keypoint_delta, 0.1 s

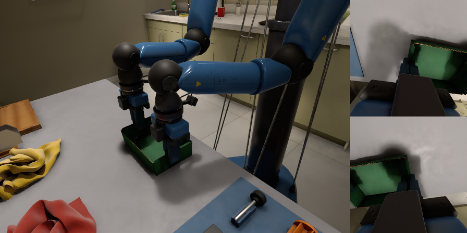R -142 387 575, 0 100 0, -61 0 80, 12. L -33 395 427, -1 100 -1, -60 0 80, 7. Base. Camera 1229, -3 53 85, 100 6 0

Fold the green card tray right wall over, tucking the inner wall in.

R497502502496501504503501495 L501514501505500497500500504 B500500500
